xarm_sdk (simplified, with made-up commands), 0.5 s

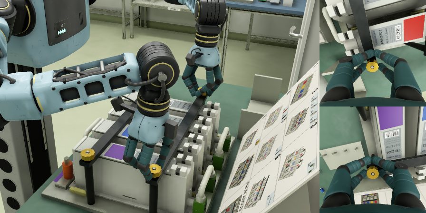R 484 -323 156, -8 1 -100, 20 98 0, 0, tips 19 -9 127, 19 5 126, -19 20 131, -19 -20 131. L 498 37 156, -2 -8 -100, -97 23 0, 0, tips 19 8 128, 19 -4 126, -19 -20 131, -19 19 131. Base. Camera 710 -896 636, -29 82 -49, 94 35 3
right.set_servo_cartesian([484.3, -323.2, 155.9, -179.7, -4.8, 168.5])
right.set_gripper_position(0)
right.move_thumb(18.6, -9.5, 126.9)
right.move_index(18.6, 5.0, 125.6)
right.move_middle(-18.6, 20.1, 131.0)
right.move_ring(-18.6, -20.1, 130.8)
left.set_servo_cartesian([498.0, 36.8, 156.1, -180.0, -4.8, -103.4])
left.set_gripper_position(0)
left.move_thumb(18.7, 8.3, 127.9)
left.move_index(18.6, -3.6, 126.4)
left.move_middle(-18.6, -20.4, 131.4)
left.move_ring(-18.6, 19.0, 131.2)
base.move(0.0, 0.0, 0.0)

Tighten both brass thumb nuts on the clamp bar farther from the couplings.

right.set_servo_cartesian([500.5, -309.6, 156.0, -179.9, -5.1, 94.6])
right.move_thumb(18.6, -9.3, 127.0)
right.move_index(18.6, 4.2, 125.3)
right.move_middle(-18.6, 1.1, 123.7)
right.move_ring(-18.6, -1.9, 123.7)
left.set_servo_cartesian([485.4, 52.5, 156.2, -180.3, -5.0, -177.4])
left.move_thumb(18.7, 4.1, 126.2)
left.move_index(18.6, 2.8, 123.0)
left.move_middle(-18.6, 1.2, 122.6)
left.move_ring(-18.6, -1.6, 122.6)
